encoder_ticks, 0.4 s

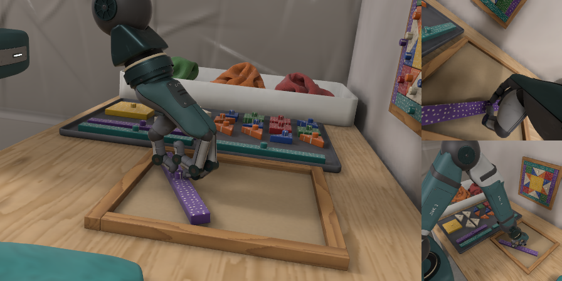R joints 16 31 128 -9 4, 506 -111 812, -10 7 -99, 94 -32 -11, 2, tips 17 33 106, 18 57 108, 6 43 69. Torso joints 591. Base. Camera 586 -661 1033, -7 96 -28, 99 10 9
2231,2396,3504,1944,2089,2,17,33,106,18,57,108,6,43,69,591,0,0,2048

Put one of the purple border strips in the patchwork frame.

2247,2379,3541,1925,2088,1,17,34,106,19,56,107,6,43,70,591,0,0,2048
